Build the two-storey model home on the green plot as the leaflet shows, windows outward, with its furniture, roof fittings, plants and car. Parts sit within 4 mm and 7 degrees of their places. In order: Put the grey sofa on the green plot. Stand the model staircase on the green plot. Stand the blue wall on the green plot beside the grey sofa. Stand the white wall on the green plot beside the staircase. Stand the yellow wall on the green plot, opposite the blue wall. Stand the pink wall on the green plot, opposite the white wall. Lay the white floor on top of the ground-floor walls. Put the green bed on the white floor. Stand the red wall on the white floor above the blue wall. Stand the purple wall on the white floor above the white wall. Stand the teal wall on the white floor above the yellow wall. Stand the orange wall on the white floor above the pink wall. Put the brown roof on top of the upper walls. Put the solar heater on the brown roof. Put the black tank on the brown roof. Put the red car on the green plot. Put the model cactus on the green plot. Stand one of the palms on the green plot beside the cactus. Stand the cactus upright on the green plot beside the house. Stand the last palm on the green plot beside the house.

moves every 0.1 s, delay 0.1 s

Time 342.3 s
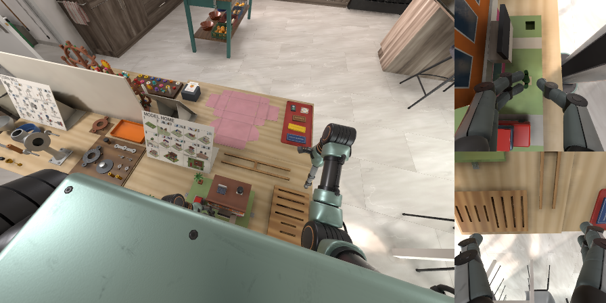C559 R587661324500600501525499597126t500414639i512584640m488585640e564622251 L478705278552584488468506405020t500519645i512482647m488482647e426618218

L472478498
L473482498
L478485499
L487490499
hold
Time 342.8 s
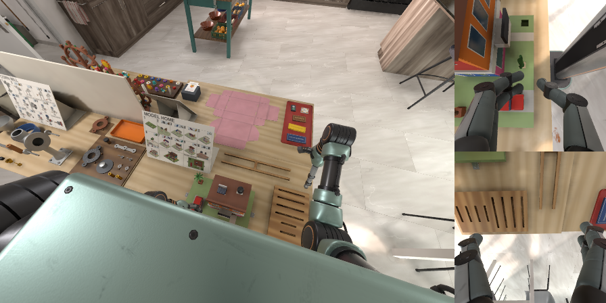C559 R587660324500600501525499597126t500414639i512584640m488585640e565622251 L465694277552584487468505405020t500519645i512482647m488482647e407610219

hold
hold
hold
hold
L492499502505507501500t500509500i500491500m500492500
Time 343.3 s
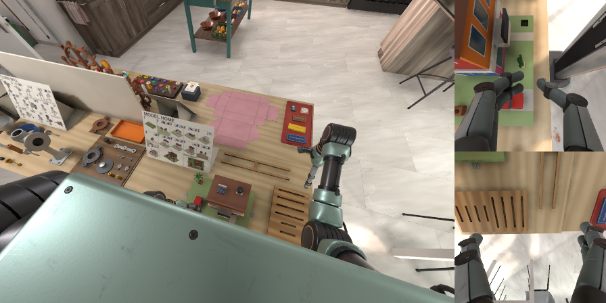C559 R587661324500600501525499597126t500414639i512584640m488585640e564622251 L465694277552584487468505405020t500519645i512482647m488482647e405609219

R500499499 L483499506510515502500t500517500i500483500m500483500
L471498511515524504500t500519500i500480500m500480500
L461497515519532506500t500514500
L456497517521537507500m500492500
L454497518520540507500
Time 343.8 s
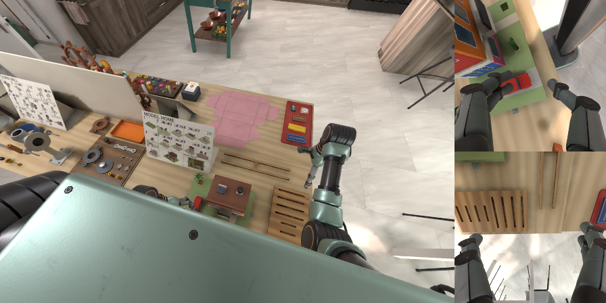C559 R587661324500600501525499597126t500414639i512584640m488585640e564622251 L450693283541591490432523430058t500538646i512463647m488463647e395605225

L457496517518540507500
L459495515516540508500
L458494515515541509500
L458494516513541510500
L457495516511542510500
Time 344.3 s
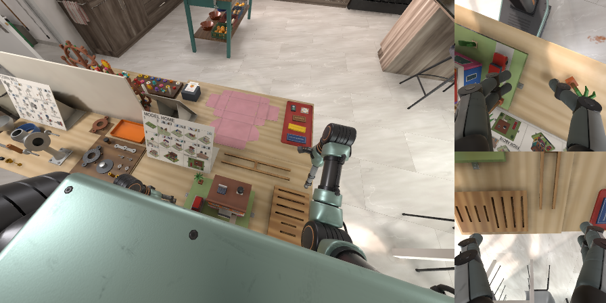C559 R587660324500600501525499597126t500414639i512584640m488585640e565622251 L426692292521598495402521506062t500540646i512461647m488461647e378591239

L457497515509542510500
L461498512507537509500
L470500510505530508500
L478503507503522507500
L487505504501515504500
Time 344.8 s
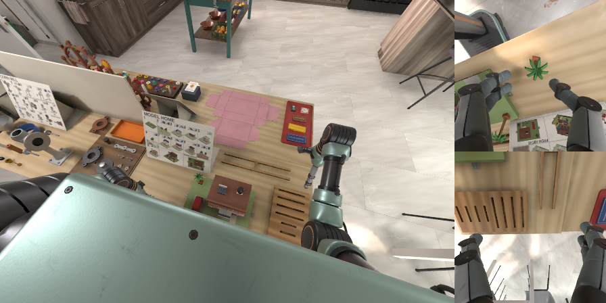C559 R587660324500600501525499597126t500414639i512584640m488585640e565622251 L405691299503600500427502568062t500540646i512461647m488461647e370579250

L495505500500507502500
L499504499501502501500
hold
hold
L501499498
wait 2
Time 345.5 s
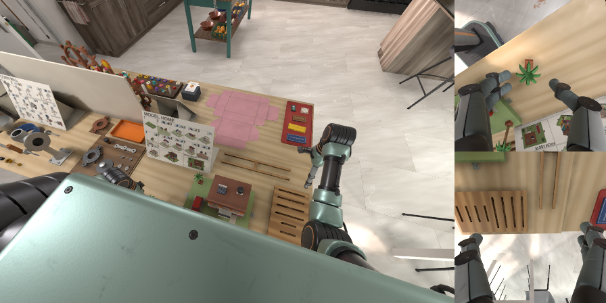C559 R587660324500600501525499597126t500414639i512584640m488585640e565622251 L402694300501600501434500575062t500540646i512461647m488461647e372582248

L501499499
hold
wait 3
L501499498
L502498498
hold
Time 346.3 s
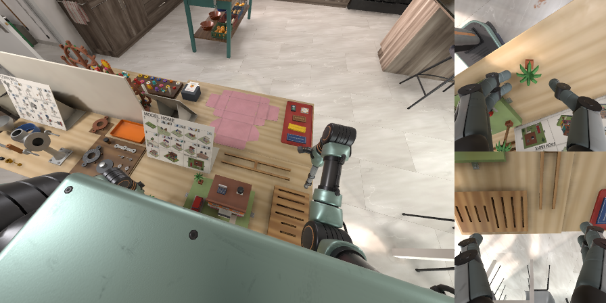C559 R587660324500600501525499597126t500414639i512584640m488585640e565622251 L403694300501600501433500575062t500540646i512461647m488461647e372583248

hold
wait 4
L500509499
L500519498
L501525497
L502528498499501501500
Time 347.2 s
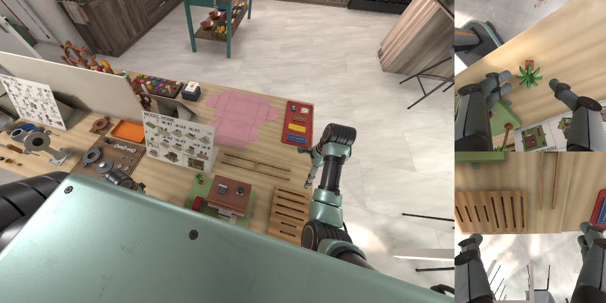C559 R587660324500600501525499597126t500414639i512584640m488585640e565622251 L402698300501600501434500575062t500540646i512461647m488461647e376588244

L501529499
L501530499
L501526499
L501521499
L500516498
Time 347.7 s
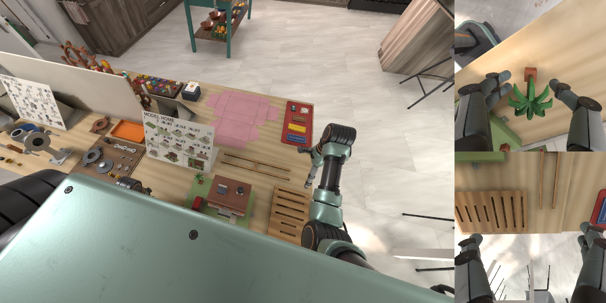C559 R587660324500600501525499597126t500414639i512584640m488585640e565622251 L403714299500600500434500575062t500540646i512461647m488461647e389605240

L500511498
L500506499
L500503499
hold
hold
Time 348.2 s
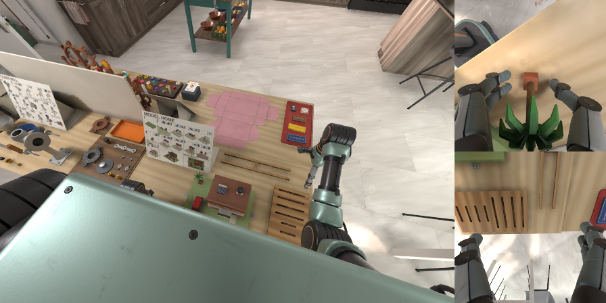C559 R587660324500600501525499597126t500414639i512584640m488585640e565622251 L403720299500600500434500575062t500540646i512461647m488461647e394609240

L500499499
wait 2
Lt500492500i500508500m500508500
Lt500488500i500512500m500512500
Lt500488500i500512500m500512500
Lt500488500i500512500m500512500
Lt500488500i500512500m500513500
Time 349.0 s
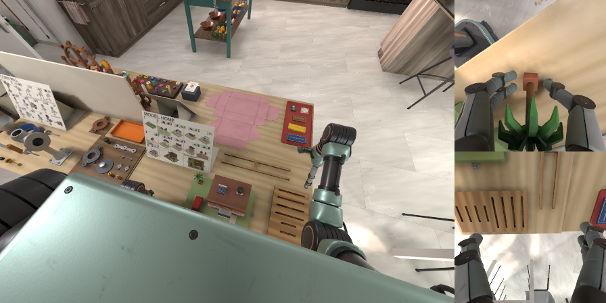C559 R587660324500600501525499597126t500414639i512584640m488585640e565622251 L403720299500600500434500575040t500529646i512472647m488472647e394609240

Lt500496499i500503499m500503499
Lt500490497i500508498m500508498
Lt500499500i500501500m500501500
Lt500491498i500507499m500508499
Lt500486495i500512497m500512497
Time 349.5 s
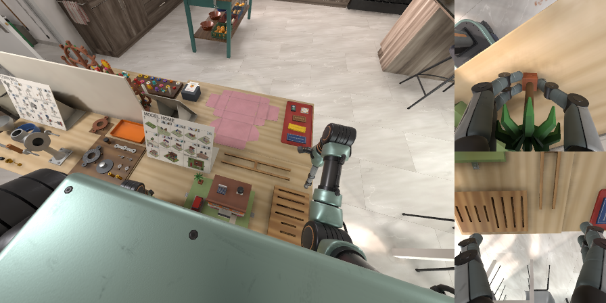C559 R587660324500600501525499597126t500414639i512584640m488585640e565622251 L403720299500600500434500575022t500520645i512480646m488480646e394609240

Lt500480491i500516494m500516494
Li500514495
Lt500482493i500514495
Lt500483493m500514495
hold
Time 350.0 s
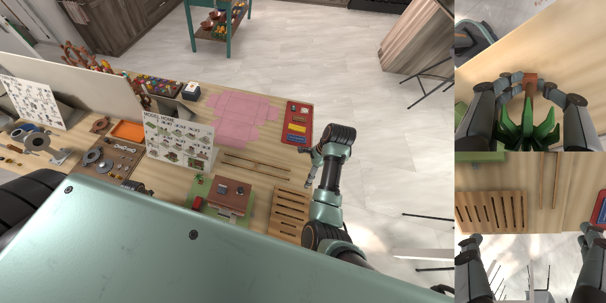C559 R587660324500600501525499597126t500414639i512584640m488585640e565622251 L403720299500600500434500575018t500517644i512482646m488482646e394609240

Lt500484493i500513495
hold
L505496499500499500500
L512490500500497500500
L522487502500495500500
L533490504500492499500
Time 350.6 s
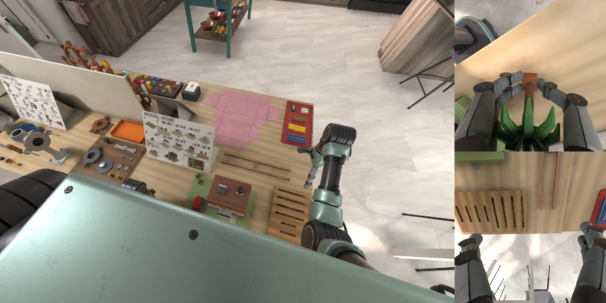C559 R587660324500600501525499597126t500414639i512584640m488585640e565622251 L406718299500600500432500573018t500518644i512482646m488482646e394609239

L535494505500492499500
L527495503500494500500
L515496501500496500500
L506498500
hold
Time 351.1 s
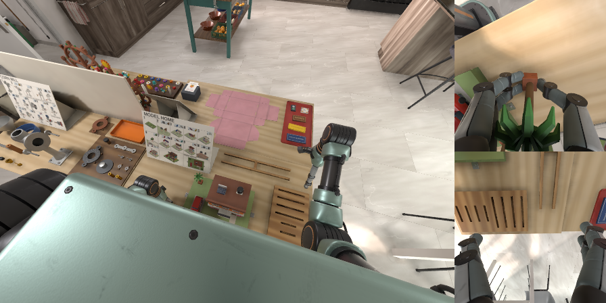C559 R587661324500600501525499597126t500414639i512584640m488585640e564622251 L419715302501600500424501565018t500518644i512482646m488482646e400614237

hold
hold
B496498500
B485494500
B470488500
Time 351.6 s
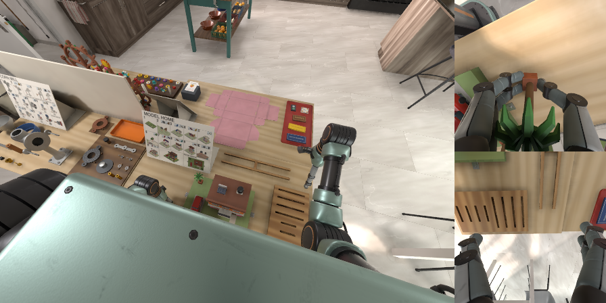C559 R587661324500600500525500597126t500414639i512584640m488585640e565622251 L419715301501600499424501565018t500518644i512482646m488482646e401614237

B459483500
B454480500
B455481500
B463485500
Lt500485494i500512496m500513495 B478491500
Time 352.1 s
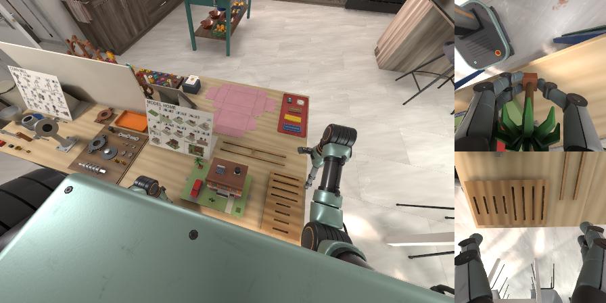C559 R587660325500600501525499597126t500414639i512584640m488585640e564623256 L419715303501600500424500565018t500518644i512482646m488482646e400614242

B493495500
B501490500
B503476500
B502461500
B501450500
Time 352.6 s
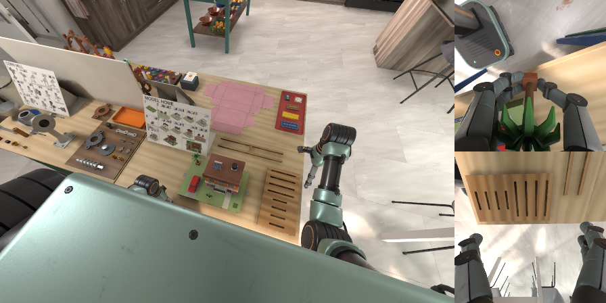C560 R588660323501600500525500597126t500414639i512584640m488585640e566622249 L421716300502600499424502565018t500518644i512482646m488482646e402614235

B500442500
B500441500
B501442500
B501447500
B501457500
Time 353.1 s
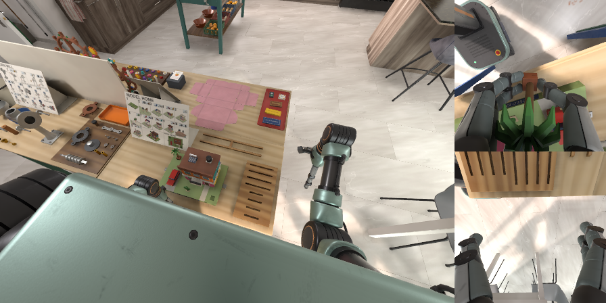C559 R586661325499600501525499597126t500414639i512584640m488585640e560622253 L419715302501600500424500565018t500518644i512482646m488482646e397614239

B501469500
L497500498 B501483500
hold
hold
hold
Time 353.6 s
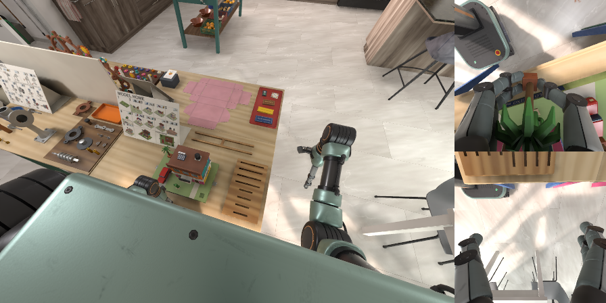C559 R586661325499600501525499597126t500414639i512584640m488585640e563622252 L418715302500600500424500565018t500518644i512482646m488482646e399614238

hold
hold
hold
hold
hold
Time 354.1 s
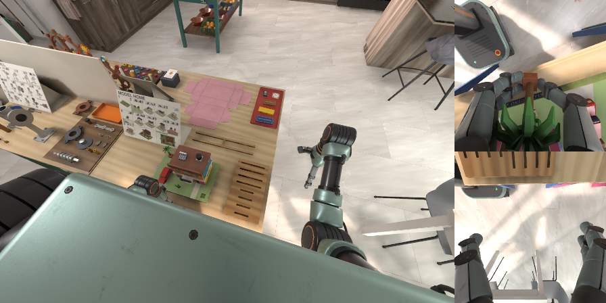C559 R587661324500600501525499597126t500414639i512584640m488585640e564622251 L419715302501600500424501565018t500518644i512482646m488482646e400614238

hold
L508492500
L520485502
L539487504500496500500
L556492507500492500500
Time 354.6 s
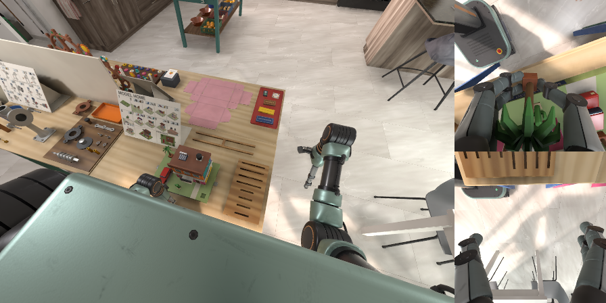C559 R587660324500600501525499597126t500414639i512584640m488585640e565622251 L425711302501600500424501565018t500518644i512482646m488482646e402614236

L565495509500486500500
L565498509499481500500
L557500508499481499500
R500499499 L548501507499483499500
L533501504500487500500
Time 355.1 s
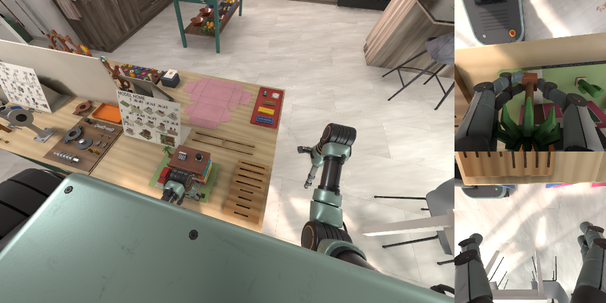C559 R587661324500600501525499597126t500414639i512584640m488585640e564622251 L457710307502600499408502540018t500518644i512482646m488482646e431626236

L521502503500492500500
L510502501500496499500
L503503499
hold
L500500500
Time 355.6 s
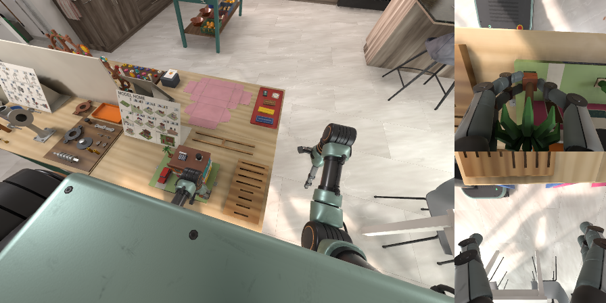C559 R587660324500600501525499597126t500414639i512584640m488585640e564622251 L466712309502600499404503529018t500518644i512482646m488482646e442627238

hold
hold
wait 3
L499500499
hold
hold
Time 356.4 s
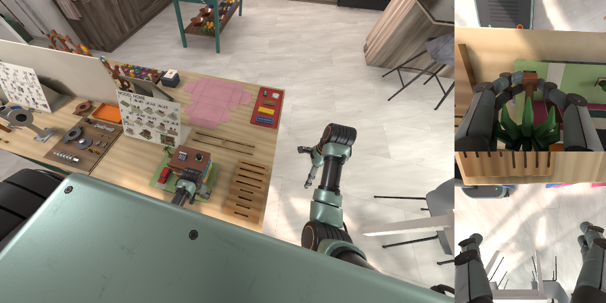C559 R587660324500600501525499597126t500414639i512584640m488585640e564622251 L466712309503600499405503530018t500518644i512482646m488482646e442627238

hold
L500500499501500501500
L501502500
hold
hold
hold
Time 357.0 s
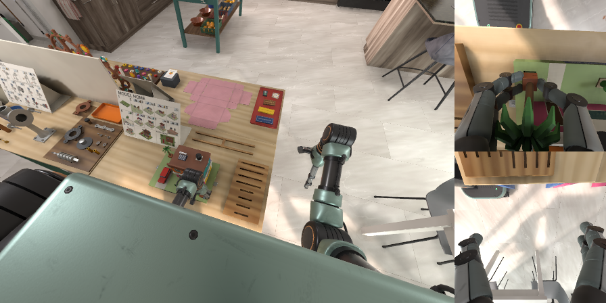C559 R587660324500600501525499597126t500414639i512584640m488585640e564622251 L466713309502600500404502530018t500518644i512482646m488482646e443628238

L500500499
hold
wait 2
L500500499
L500501499500501500500
L500503499
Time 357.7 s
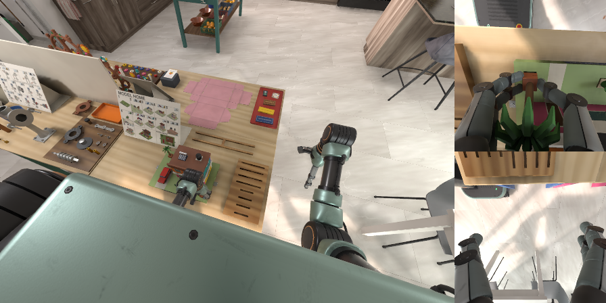C559 R587660324500600501525499597126t500414639i512584640m488585640e564622251 L466713309502600500405502530018t500518644i512482646m488482646e443627238

L500505499
L499505499
L499505499
L500505499
L500505499
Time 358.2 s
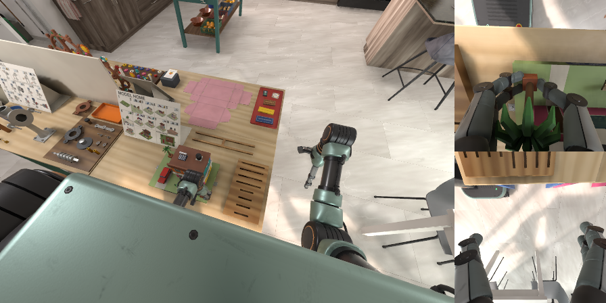C559 R587660324500600501525499597126t500414639i512584640m488585640e564622251 L466716309502600500405502530018t500518644i512482646m488482646e443628239

hold
hold
L500502499
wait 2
L500499500
hold
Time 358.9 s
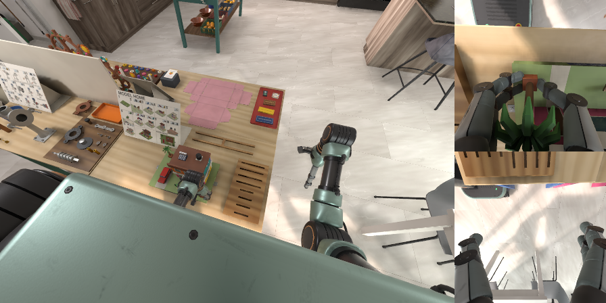C559 R587661324500600501525499597126t500414639i512584640m488585640e564622251 L466717309501600500405501530018t500518644i512482646m488482646e443628240

hold
hold
hold
L499501498t500491497i500507498m500508498
L500502498t500499500i500501500m500501500
Lt500502500i500499500m500499500
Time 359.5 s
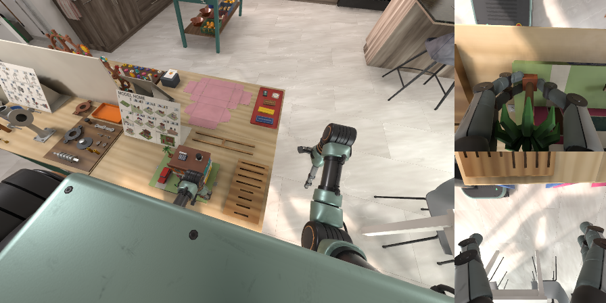C559 R587660324500600501525499597126t500414639i512584640m488585640e564622251 L466717309502600500405502530019t500518644i512482646m488482646e443628240

Lt500503500i500497500m500497500
Lt500504500i500496500m500496500
Lt500508500i500492500m500492500
Lt500520501i500481500m500481500
Lt500526501i500476500m500475500
L499500498t500526501i500476500m500476500
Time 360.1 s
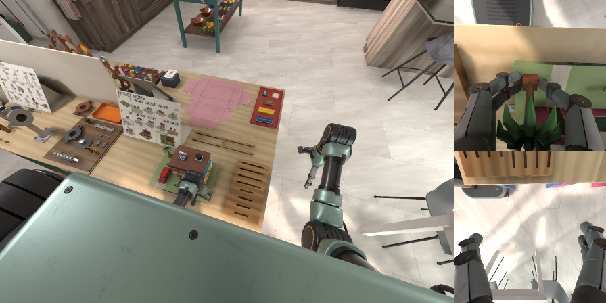C559 R587661324500600501525499597126t500414639i512584640m488585640e564622251 L467717309502600500405502530032t500524644i512475646m488475646e443628240

L499497498t500521500i500488500m500487500
L499488499t500513499i500501500m500500501
L499475500t500498500i500506500m500506500
L500457499t500491501
L499446494t500489501m500504500
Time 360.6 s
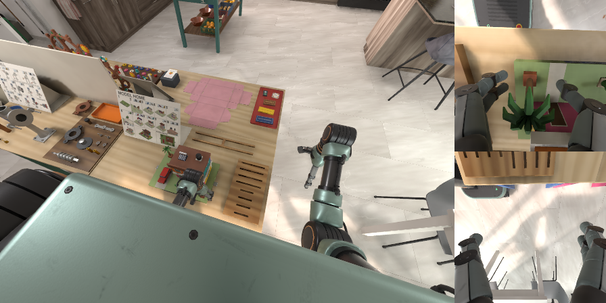C559 R587660324500600501525499597126t500414639i512584640m488585640e564622251 L466711309502600500405502530077t500551644i512457646m488457647e443627237

L492454474
L485473453
L483485445
L485493450
L489497463
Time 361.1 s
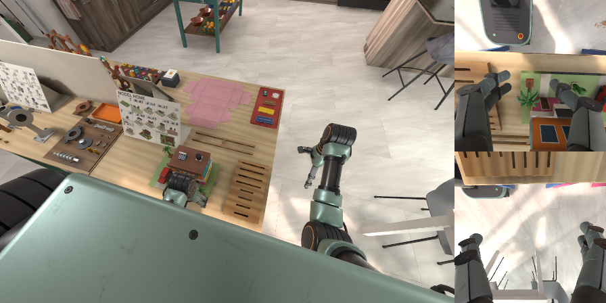C559 R587660324500600501525499597126t500414639i512584640m488585640e564622251 L461692293502600500405502530063t500541645i512460646m488461647e439620218

L493499476
L497499487
L498500494
L499500496
L499500497
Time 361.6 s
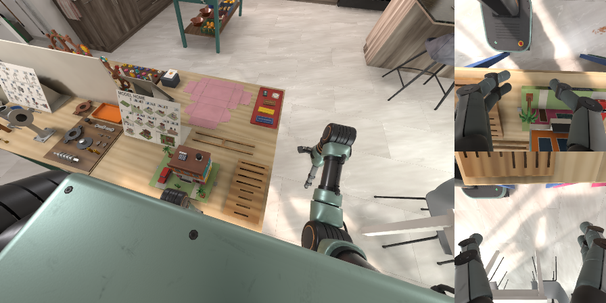C559 R587661324500600501525499597126t500414639i512584640m488585640e564622251 L458691281502600500405502530063t500541645i512460646m488461647e437613207

L499499498
hold
L499499499
hold
hold
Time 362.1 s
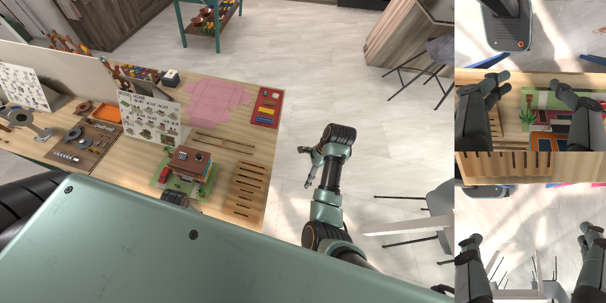C559 R587661324500600501525499597126t500414639i512584640m488585640e564622252 L458691280502600500405502530063t500541645i512460646m488461647e437613207

hold
hold
hold
hold
hold
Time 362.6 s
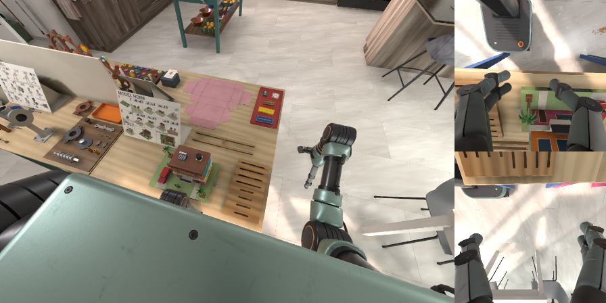C559 R587660324500600501525499597126t500414639i512584640m488585640e564622251 L458691280502600500405502530063t500541645i512460646m488461647e437613207

hold
hold
hold
hold
hold
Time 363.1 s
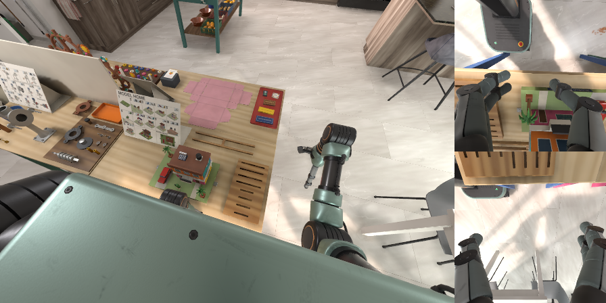C559 R587661324500600501525499597126t500414639i512584640m488585640e564622251 L458691280502600500405502530063t500541645i512460646m488461647e437613207

done
